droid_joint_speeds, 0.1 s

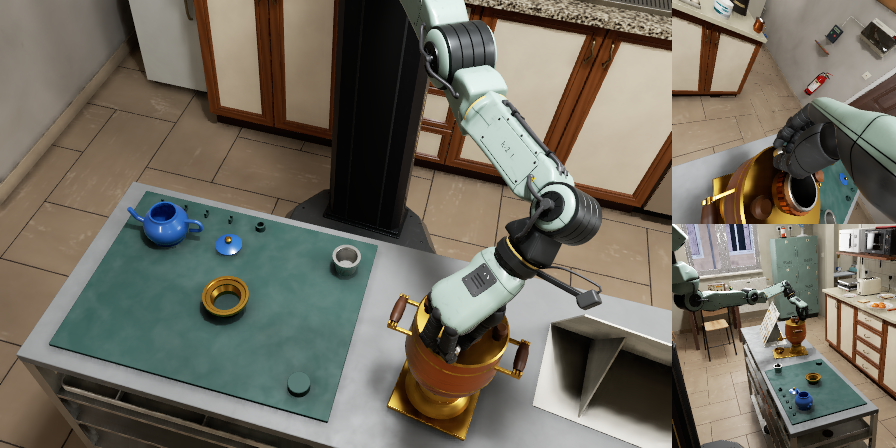R joints -36 73 22 -37 -90 82, 780 355 271, 0 0 -100, 67 -74 0, 8, tips 19 43 149, 32 70 151, 8 70 150, -13 51 68. Torso joints 691. Base. Camera 1274 299 1093, -61 -18 -77, -33 94 4

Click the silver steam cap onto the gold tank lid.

[0.00, 0.02, -0.09, 0.00, 0.05, 0.04, 1.00, 0.000, 0.000, 0.000, 0.000, 0.000, 0.000, 0.000, 0.000, 0.000, 0.000, 0.000, 0.000, 0.000, 0.000, 0.000, 0.00]
